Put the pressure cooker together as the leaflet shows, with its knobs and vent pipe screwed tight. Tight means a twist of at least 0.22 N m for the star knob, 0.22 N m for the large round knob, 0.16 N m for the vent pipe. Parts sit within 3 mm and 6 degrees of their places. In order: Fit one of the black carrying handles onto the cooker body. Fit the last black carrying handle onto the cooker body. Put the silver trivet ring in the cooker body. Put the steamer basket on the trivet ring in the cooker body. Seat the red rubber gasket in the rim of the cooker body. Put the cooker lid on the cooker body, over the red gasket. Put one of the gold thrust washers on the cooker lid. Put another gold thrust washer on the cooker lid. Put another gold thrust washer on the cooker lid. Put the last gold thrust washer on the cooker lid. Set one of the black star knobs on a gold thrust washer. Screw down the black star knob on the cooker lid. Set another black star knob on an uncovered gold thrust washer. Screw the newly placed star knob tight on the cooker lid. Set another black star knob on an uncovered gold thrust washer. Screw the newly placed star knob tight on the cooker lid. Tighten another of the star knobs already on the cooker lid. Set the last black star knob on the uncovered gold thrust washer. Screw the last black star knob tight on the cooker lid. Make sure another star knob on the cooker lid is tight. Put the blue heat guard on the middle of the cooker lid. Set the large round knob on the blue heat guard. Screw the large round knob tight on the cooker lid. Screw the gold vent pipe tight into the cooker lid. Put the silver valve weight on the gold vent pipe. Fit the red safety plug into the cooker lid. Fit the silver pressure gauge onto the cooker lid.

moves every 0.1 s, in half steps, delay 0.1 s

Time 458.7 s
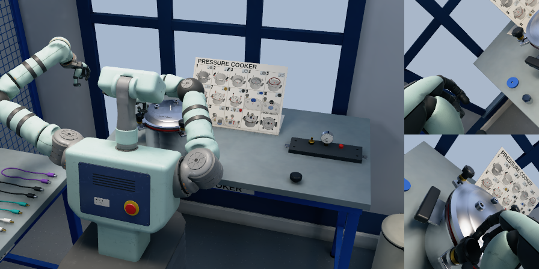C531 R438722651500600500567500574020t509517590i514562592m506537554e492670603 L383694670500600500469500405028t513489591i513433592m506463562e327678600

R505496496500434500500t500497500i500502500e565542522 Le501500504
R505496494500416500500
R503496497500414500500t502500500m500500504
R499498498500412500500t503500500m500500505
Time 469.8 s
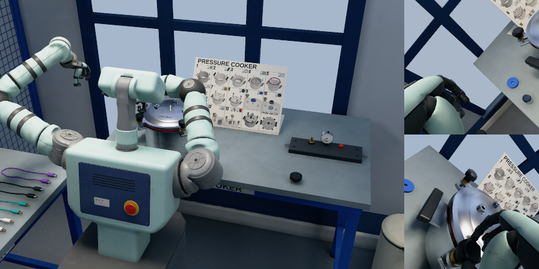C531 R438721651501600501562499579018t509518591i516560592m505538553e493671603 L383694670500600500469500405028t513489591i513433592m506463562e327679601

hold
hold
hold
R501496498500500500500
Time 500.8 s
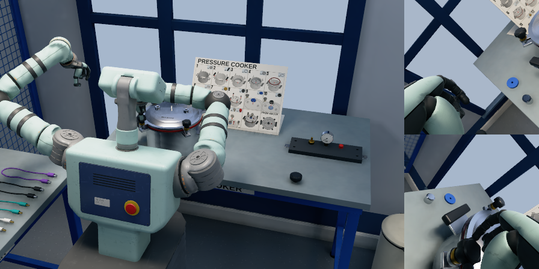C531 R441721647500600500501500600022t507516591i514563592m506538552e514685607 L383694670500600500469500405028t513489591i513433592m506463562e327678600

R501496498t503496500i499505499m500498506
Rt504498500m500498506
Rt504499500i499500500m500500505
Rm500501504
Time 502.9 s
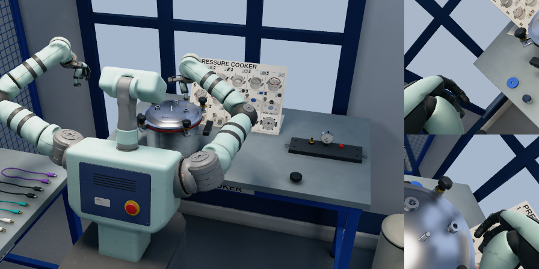C531 R484711674500600500478500597030t513510591i513569591m506536562e537694602 L383694670500600500469500405028t513489591i513433592m506463562e327678600

R581498547502488499500
R560496532504492499500
R539496519502494499500
R519494507
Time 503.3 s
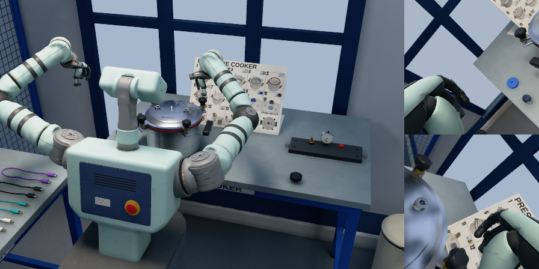C531 R499712684499600500470500595030t513510591i513569591m506536562e538697601 L383694670500600500469500405028t513489591i513433592m506463562e327678600

hold
hold
hold
R499508498
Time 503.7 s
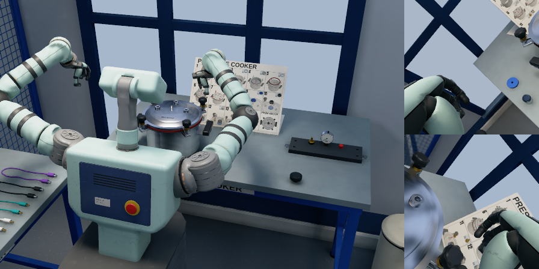C531 R501711684500600500469500595030t513510591i513569591m506536562e538696601 L383694670500600500469500405028t513489591i513433592m506463562e327678600

R499520498502498499500
R499530498
R499532498500498500500
R501530498
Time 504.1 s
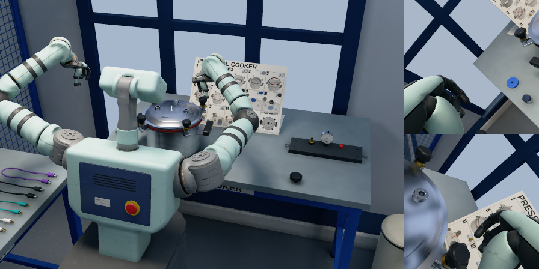C531 R500717685500600500468500595030t513510591i513569591m506536562e539699601 L383694670500600500469500405028t513489591i513433592m506463562e327678600

R501522498
R501510496
R501500496
hold
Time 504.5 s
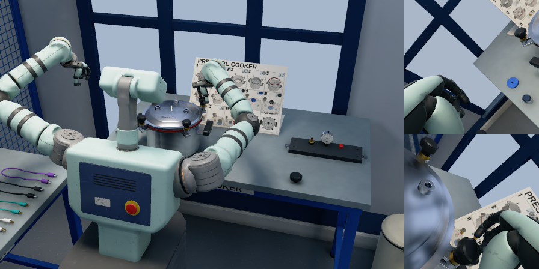C531 R500721685500600500468500595030t513510591i513569591m506536562e539703601 L383694670500600500469500405028t513489591i513433592m506463562e327678600

Rt500503500i500497500
Rt501506500i501495500
R501498498
Ri501495500
R501498496i500495500
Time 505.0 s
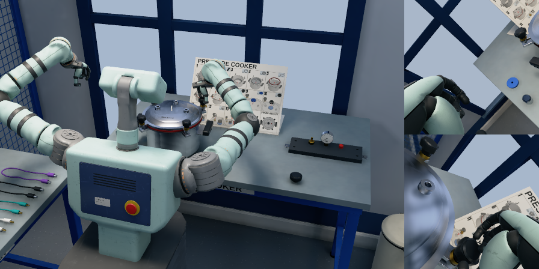C531 R500721685500600500468500595022t514515591i514564591m506536562e539703601 L383694670500600500469500405028t513489591i513433592m506463562e327678600

Rt499497500i500495500
Ri500499500
Rt500507498i501492497m500500499
Rt502518495i503484492m500500497
Rt502523492i504479489
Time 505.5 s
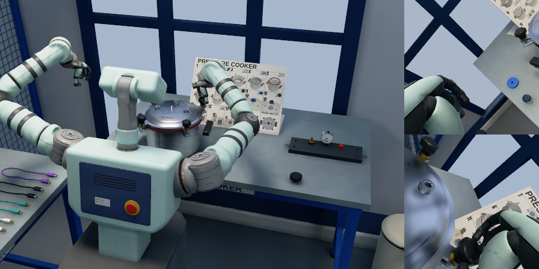C531 R500721685500600500468500595021t513515591i514561591m506536562e539703601 L383694670500600500469500405028t513489591i513433592m506463562e327678600

Rm500500497
Rt502523491i503477488m500500497
hold
Ri501477487m500500497
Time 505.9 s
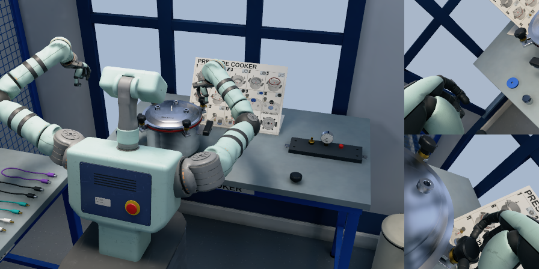C531 R501721685500600500468500595018t514517591i518560591m506537558e539703601 L384694670500600500469500405028t513489591i513433592m506463562e327678600

hold
hold
Rt504519492i504480490m500500498
R503498497502508499500t504520492
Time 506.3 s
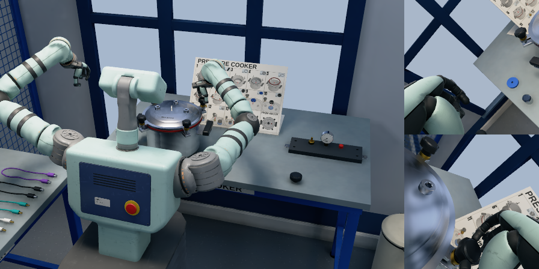C531 R500721685500600500468500595018t512517591i514560591m506537555e539703601 L383694670500600500469500405028t513489591i513433592m506463562e327678600

R499498496502514499500t503521491i500478488m500501498
R499496496500516500500t503523490i492481488
R501496498500516500500t506522490i493480487
R508496500502518499500
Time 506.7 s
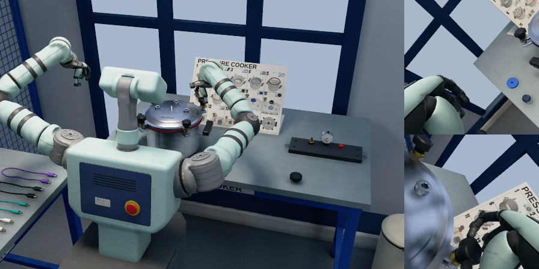C531 R500721684500600500476500597017t508518591i520559592m506537553e539702601 L383693669500600500469500405028t513489591i513433592m506463562e327678600

R511498501502520499500t512523489
R513498500500522500500
R513496500500522500500
R513496500500520500500
